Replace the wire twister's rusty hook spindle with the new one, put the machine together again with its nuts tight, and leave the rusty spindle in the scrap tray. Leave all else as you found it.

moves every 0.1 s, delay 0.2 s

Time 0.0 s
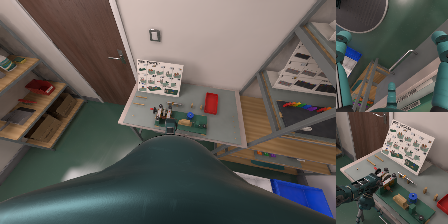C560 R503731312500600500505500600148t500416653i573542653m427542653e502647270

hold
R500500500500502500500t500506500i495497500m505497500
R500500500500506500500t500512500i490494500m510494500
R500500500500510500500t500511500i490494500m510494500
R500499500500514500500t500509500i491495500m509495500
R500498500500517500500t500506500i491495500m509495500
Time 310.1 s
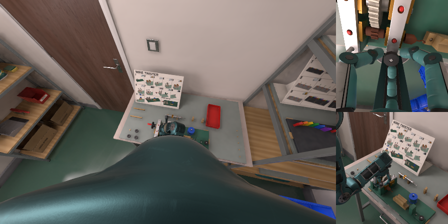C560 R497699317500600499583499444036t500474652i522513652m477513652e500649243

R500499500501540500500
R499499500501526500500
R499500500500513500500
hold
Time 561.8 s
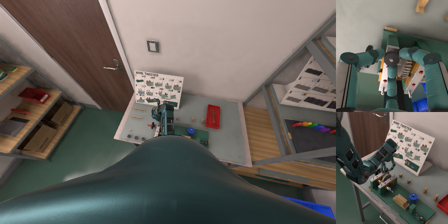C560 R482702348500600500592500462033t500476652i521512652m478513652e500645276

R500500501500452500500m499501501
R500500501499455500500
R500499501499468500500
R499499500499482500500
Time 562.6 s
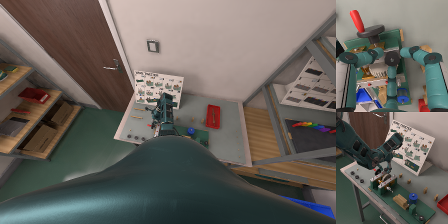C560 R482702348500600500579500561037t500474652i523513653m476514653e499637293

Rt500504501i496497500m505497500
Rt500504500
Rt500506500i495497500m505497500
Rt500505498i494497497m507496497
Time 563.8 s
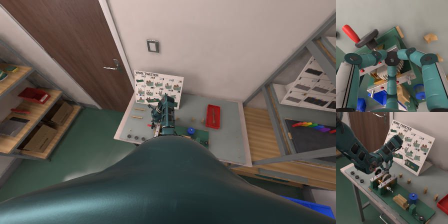C560 R482702348501600499597500525022t500481651i517510651m483510652e501641287

R501499501501541500500t500522488i471483480m529483480
R501499500501541500500t500525485i468482476m532482476
R501499500501541500500t500527483i465480472m535480472
R501499500500541500500
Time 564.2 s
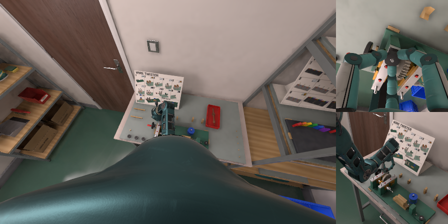C560 R482702349500600499593500464022t500481651i517510651m483510651e501645276

R501499500500542500500m534481473
R501498500501539500500m535480473
R501498500501524500500t500527483i465480471m535480471
hold
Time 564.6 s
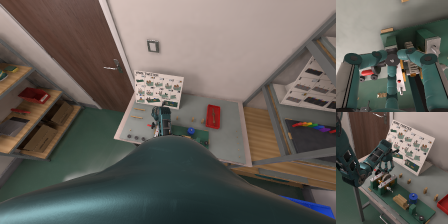C560 R482702349500600499554500416021t500482651i517510651m483510651e500647268

Rt500523487i469482477m530483478
Rt500522488i470483478m530484479
Rt500518491i475486484m525486484
R501498500500500500500t500506497i491495496m509495496
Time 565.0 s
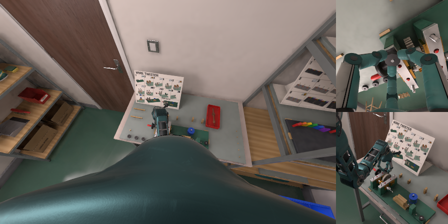C560 R482702349500600500535500406022t500481651i517510651m483510651e499648267

Rt500499500i500500501m499500500
Ri501500500
Rt500499499i501501499m499500499
R500500499t500498499i501501499m500500499
Rt500497499i502501499m499501499
Rt500498500i502501500
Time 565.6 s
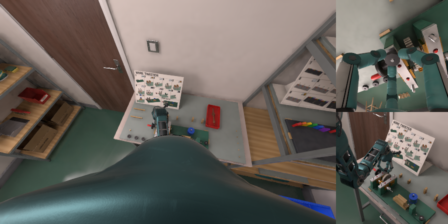C560 R482702349500600500535501406027t500479651i519511652m480511652e499648267

R500501499500497500500
R500501499499480500500t500500501m498501500
R500501499499462500500t500498502i502501501m498501501
R501500500500454500500t500497501m498501501
R501500501500453500500t500497501i502501501
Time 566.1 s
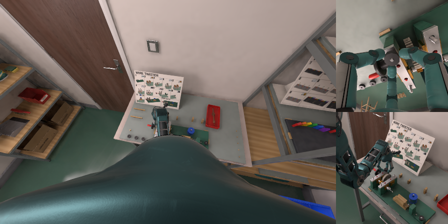C560 R482702349500600500546500411031t500477651i521512651m479512651e499648268

R500500501500453500500
R500500501500452500500
R500499501500452500500
R500499501500453501500
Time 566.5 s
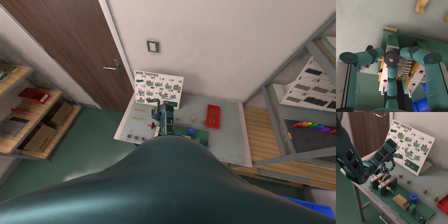C560 R482702348501600500592499461036t500474652i523513652m477513652e500645276

R500500500499453500500
R500500500499455500500
R499500500499468500500
R499500500500482500500
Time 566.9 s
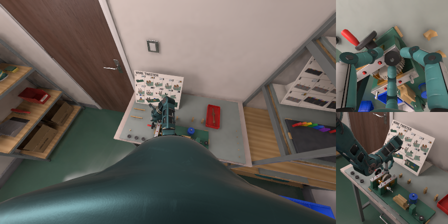C560 R482702348500600500595500532036t500473652i523513652m477513652e500641288

R500500500500492500500
hold
hold
Rt500503500i498499500m502499500
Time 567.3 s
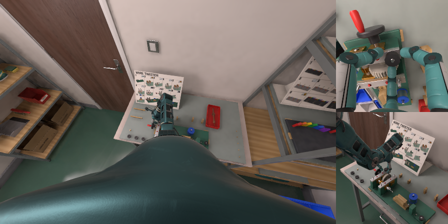C560 R482702348500600500579500561036t500473652i523513652m477513652e499638293

Rt500505500i496498500m504498500
hold
Rt500505500i496497500m504498500
Rt500503499i495497498m504497498
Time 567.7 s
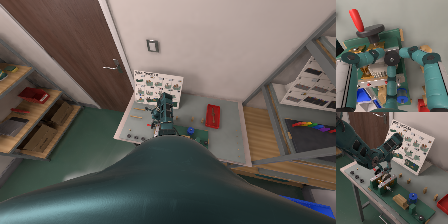C560 R482702348500600500579500561030t500477652i521512653m480512652e499637294

Rt500514493i481489489m519489489
Rt500524486i470482478m530483479
Rt500526485i468481476m531482477
R500499500500503500500t500526484i468481475m532482476
R500499500500517500500t500522488i473484482m527485482
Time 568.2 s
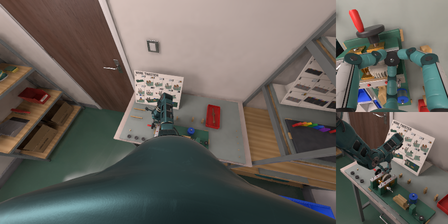C560 R482702348500600500579500561023t500481651i517510651m483510651e499637293

R500499499500532500500
R500499499500540500500
R500499499500542500500t500523487i472483480m528484480
R499498499501542500500t500526484i468482476m531482476
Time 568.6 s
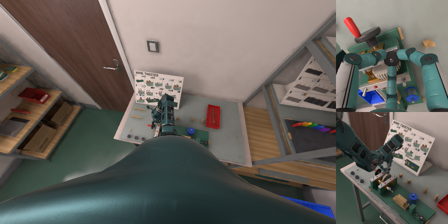C560 R482702348500600500592500540022t500481651i517510651m483510651e500639290

R499498499501542500500t500529482i466480473m534480473
R499498499501542500500t500530481i464479471m535479471
R500498500500541500500
R500498500500541500500i465479471
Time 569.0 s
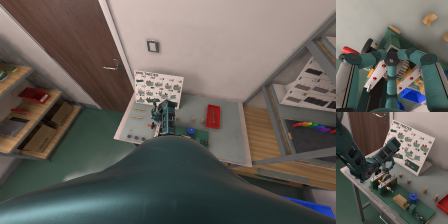C560 R482702348500600500598500478022t500481651i517510651m484509651e501644278

R499498500501542499500m534480472
R499498500501542499500t500526484i469481476m531482476
R500498500501538500500t500522488i474484482m526485482
R500498501501524500500t500508497i490494496m510494496
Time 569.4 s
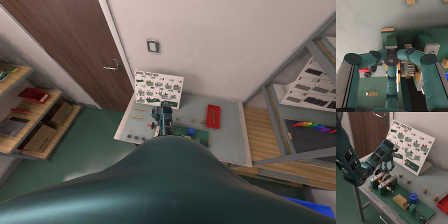C560 R482702348500600499567499425021t500481651i516509651m484509651e500647270

Rt500499500i501500500m500500501
Rt500499500m499500500
Rt500498499i501500499m499501499
Rt500498499i501500499
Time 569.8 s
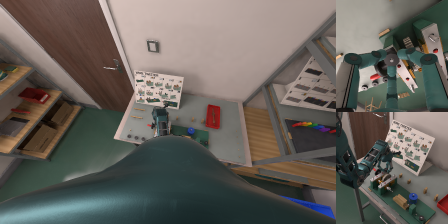C560 R482702349500600500535500406024t500480652i518510652m483510652e499648267

Rt500497500i502501499m498501499
Rt500498500
R500500499500497500500
R500501499500481500500
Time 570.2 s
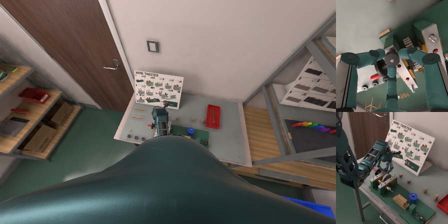C560 R482702349500600500535500406029t500477651i520511651m480511652e499648267

R501501499499463500500t500499501i501501501m499501501
R501500500499454500500t500498501i502501501m498501501
R500499501500452500500t500498501
R500500501500452500500
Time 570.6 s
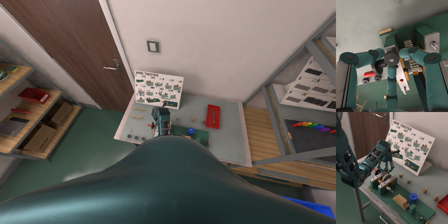C560 R482702349500600500560500420032t500476651i521512651m479512651e500647269

R500500501500453500500m499501500
R500500501500453501500t500499500
R500500500500452501500
R500499500500452500500i501501500
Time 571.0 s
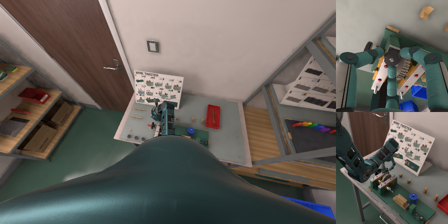C560 R482702348501600500598499479035t500474652i522513652m478513652e501644279

R500499501499455500500
R500500501499468500500
R500500500500482500500
R500500499500492500500
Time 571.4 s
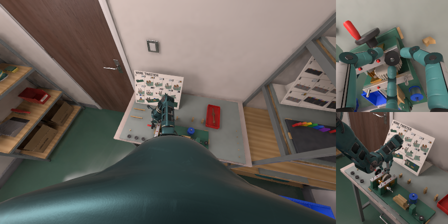C560 R482702348500600500588500547037t500473652i523513652m477513652e500639291

hold
hold
Rt500502500i499499500m502499500
Rt500504500i497498500m503498500
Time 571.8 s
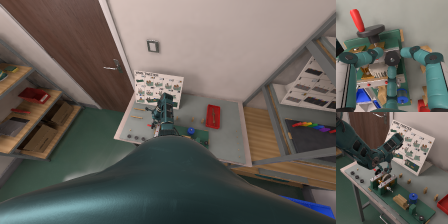C560 R482702348499600500579500561037t500473652i523514652m477513652e499637294

Rt500504500
Rt500504500i497498500m503498500
Rt500504500i497498500m504498500
Rt500504500
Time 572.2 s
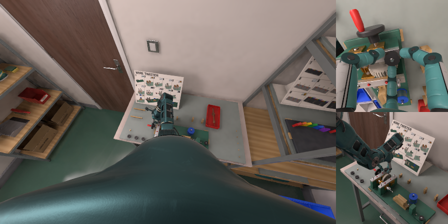C560 R482702348500600500579500561031t500476652i521512652m479512652e499637294

Rt500499500i497498500m503498500
Rt500507497i492496497m508495496
Rt500520490i477487486m524486485
Rt500531482i466480473m535480472
R500500500500503500500t500530482i466480473m535480472
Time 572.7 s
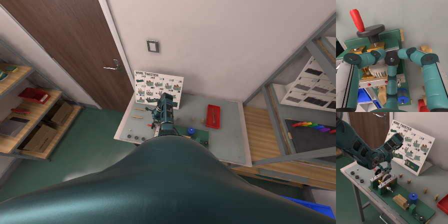C560 R482702348500600500579500561024t500479652i518510652m483510652e499637294

R501499500500517499500t500528483i468481475m534480473
R501499500500533499500t500527484i469482476m533481474
R502499500500541500500t500526485i469482477
R502499500501542501500m533481475
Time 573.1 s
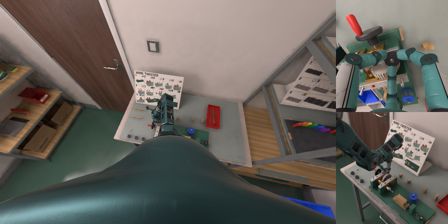C560 R482702348501600500588500547021t500481651i516509651m483510651e500638292

R501499500501542500500
R501499500500542500500i470483478
R501499500500542500500
R501499500501542500500
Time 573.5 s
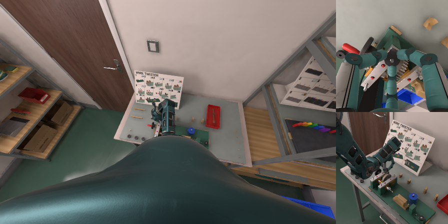C560 R482702349500600500599500487021t500481651i516509651m483510651e501643282

R501499499501542500500
R501499499501542500500
R501499499501542499500
R500499499501539499500
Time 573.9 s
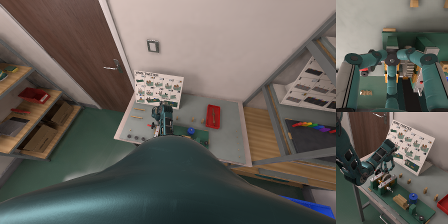C560 R482702349500600499573500431021t500481651i516509651m483510651e500646272

R500499500501525500500
hold
hold
Rt500525486i470484479m532481476
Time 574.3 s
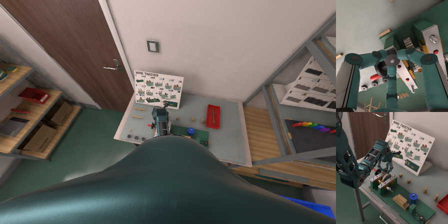C560 R482702349500600500535500406021t500482651i516510651m483510651e499648267

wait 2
R500498499
hold
R500498499
hold
Rt500524486i471484479m531481476
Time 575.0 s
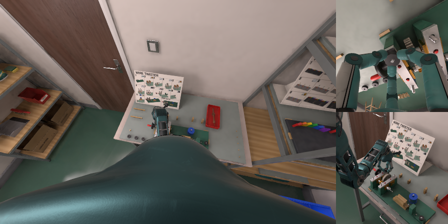C560 R482702349500600500536500407021t500481651i517510651m483510652e499648266

hold
Rt500513494i484491491m517490490
Rt500501500i499500500m501500500
Rt500499500i501500500m499500500
Rt500499500i501501500m499501500
Rt500499499i501501499m499501499
Rt500498499i501501499m498501499
Rt500497499i502501499
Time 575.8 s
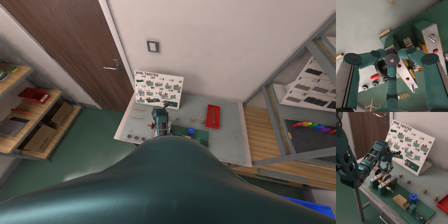C560 R482702349500600500536500407027t500478652i519511652m481511652e499648267

Ri502501500m498501500
Ri502501501m498501501
Rt500498501i502501501m498501501
R500500500499490500500i502501501m498501501
R500500499499471500500t500498501
R501500500500457500500
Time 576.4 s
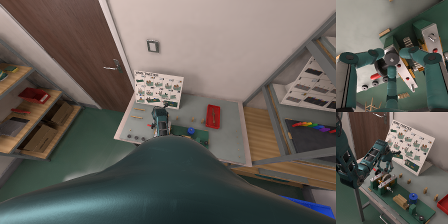C560 R482702349500600500537500407034t500475652i522513652m478513652e499648267

R500500501500453500500
R500500501500452500500
R500500501500452501500
R501500500500453501500
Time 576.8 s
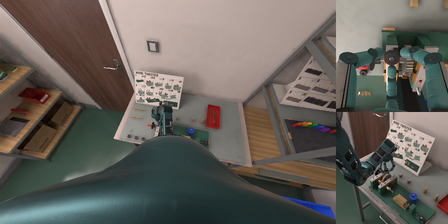C560 R482702348501600500584499446036t500473652i523513652m477513652e500647272

R501500500500453500500
R500499501500452500500
R500499501500452500500
R500500501499461500500
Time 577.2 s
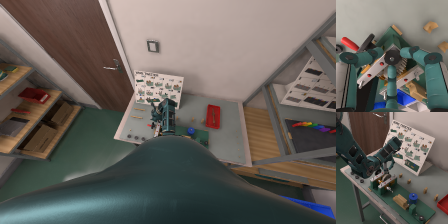C560 R482702348500600501599500514036t500473652i523513652m477513652e501643283

R499500500499476500500
R499500500500488500500
R500500500500495500500
hold
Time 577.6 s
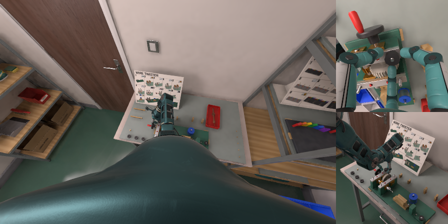C560 R482702348500600500580500559036t500473652i523513652m477513652e500638292

hold
Rt500505500i497498500m504498500
hold
Rt500505500i497498500m504497500
Rt500504500i496498500m504498500
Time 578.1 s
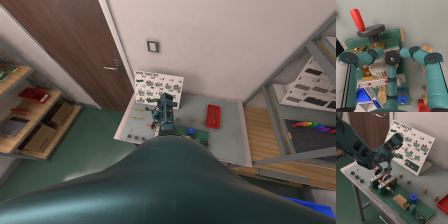C560 R482702348500600500579500561035t500474652i522513652m478513653e499637294

hold
Rt500505498i494497498m508496497
Rt500514493i483490490m519489489
R500500500t500520489i475486484m526485483
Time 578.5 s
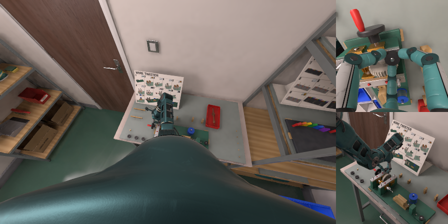C560 R482702348500600500579500561026t500479653i519511652m481511653e499637294

R500499500500510500500t500517491i478488487m523487486
R500499501500526500500m521488487
R500499501500537500500m521488487
R500499501501541500500
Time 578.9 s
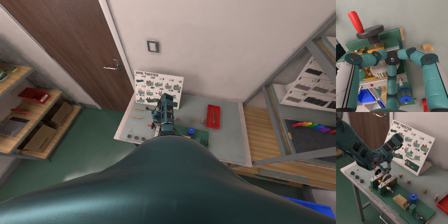C560 R482702348500600500585500552022t500481651i518510651m483510652e500638292

R500499501501542500500i478487487
R500499501500542500500t500518491i477487485m523487485
R500499501500541500500t500520489i474485482m526485482
R501499500501541500500t500519490i475486484m525486483
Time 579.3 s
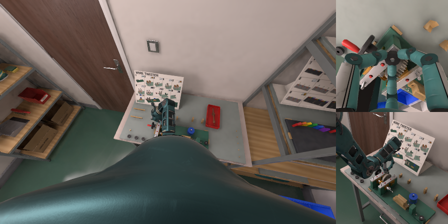C560 R482702348500600500600500494022t500481651i517510651m483510652e501643283

R501499500501541500500t500520489i474485483m526485482
R501499500500541500500t500523487i471483480m529483479
R501499500500542500500t500524486i470482478m531482477
R501499499500542499500
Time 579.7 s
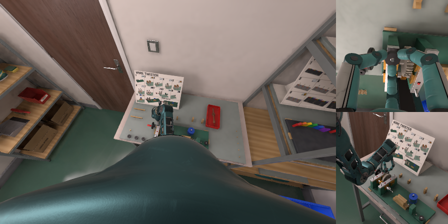C560 R482702349500600500578500437022t500481651i517510651m483510652e500646273

R501499499501532499500t500513494i483490491m517490491
R501498500501515500500t500499500i499500500m500500501
Ri501500500m499500500
Rt500498500i501501500m499501500
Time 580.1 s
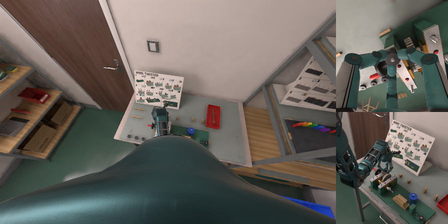C560 R482702349500600500536500407022t500481651i518510652m483510652e499648267

R500500499t500499500i501501500m499500499
Rt500498500i502501500m499501499
Rt500497500i502501500m498501499
hold
Rt500498500i501501500m498501500
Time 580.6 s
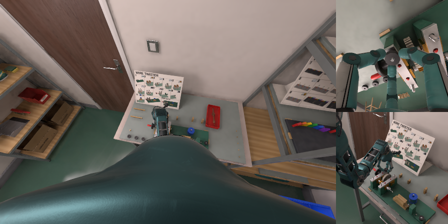C560 R482702349500600500535500407029t500478652i520512652m480511652e499648267

Rt500498500i502501500m498501500
R500500500499490500500
R500500500499471500500t500498500
R501500500500457500500t500499501m499501501
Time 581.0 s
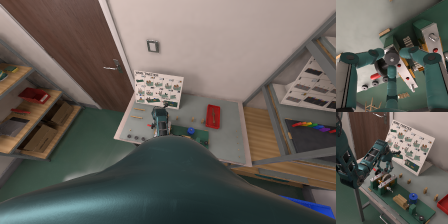C560 R482702349500600500537500407034t500475652i522513652m478513652e499648267

R501500501500453500500
R501500501500452500500
R500500501500452501500
R500500501500453501500
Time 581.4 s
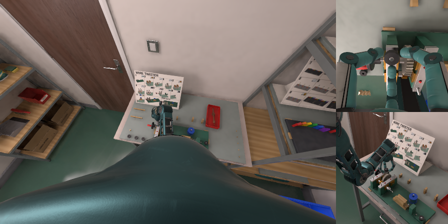C560 R482702348501600500584499446037t500473653i523513652m477514653e500647272

R500499501500453500500
R500499501500453500500
R500500501500452500500t500499500
R500500500499460500500
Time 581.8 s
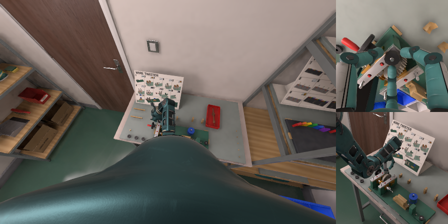C560 R482702348500600501599500514037t500473653i523513652m477514653e501643283

R500500500499475500500
R500500500500488500500
R500500500500496500500
hold
